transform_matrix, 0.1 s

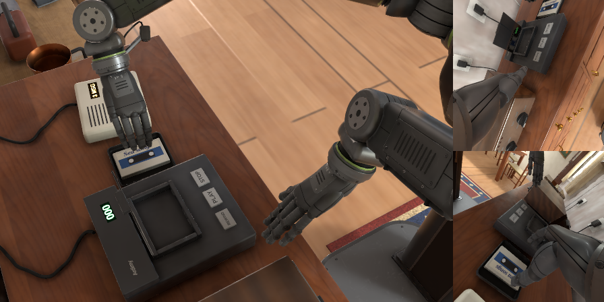R 575 -393 101, 0 0 -100, 4 100 0, 71, tips 12 -2 104, 17 82 105, 3 81 105, -11 81 102, -24 82 89. L 406 -56 128, -14 30 -94, -92 33 24, 23, tips 47 -87 62, 22 -120 83, 4 -127 89, -15 -122 82, -33 -104 71. Camera 706 186 758, -30 -54 -79, -88 48 0
right matrix: -0.999 0.042 0.003 0.575 0.042 0.999 0.000 -0.393 -0.003 0.000 -1.000 0.101; gripper: 0.071; thumb: 0.012 -0.002 0.104; index: 0.017 0.082 0.105; middle: 0.003 0.081 0.105; ring: -0.011 0.081 0.102; little: -0.024 0.082 0.089
left matrix: -0.380 -0.915 -0.136 0.406 -0.896 0.327 0.300 -0.056 -0.230 0.235 -0.944 0.128; gripper: 0.023; thumb: 0.047 -0.087 0.062; index: 0.022 -0.120 0.083; middle: 0.004 -0.127 0.089; ring: -0.015 -0.122 0.082; little: -0.033 -0.104 0.071

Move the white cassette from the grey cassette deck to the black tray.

right matrix: -0.999 0.043 0.004 0.575 0.043 0.999 -0.001 -0.393 -0.004 -0.001 -1.000 0.100; thumb: 0.012 -0.003 0.104; middle: 0.003 0.080 0.105
left matrix: -0.379 -0.915 -0.137 0.405 -0.896 0.326 0.302 -0.055 -0.232 0.237 -0.943 0.128; index: 0.022 -0.121 0.082; middle: 0.004 -0.128 0.086; ring: -0.015 -0.121 0.082; little: -0.034 -0.105 0.071
